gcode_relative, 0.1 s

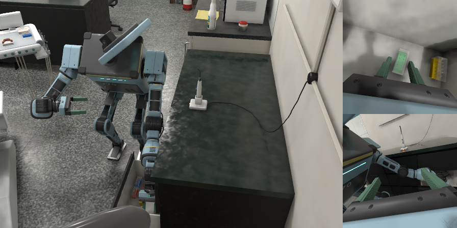R 492 -62 453, -30 95 -7, 95 30 0, 110. L 798 333 25, 58 4 -81, 6 -100 -1, 44. Camera 1831 614 1432, -80 -13 -59, -16 99 0

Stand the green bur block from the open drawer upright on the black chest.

T2 G91 G1 X0.0 Y0.0 Z0.0 A0.0 B0.0 C0.0 S16.4
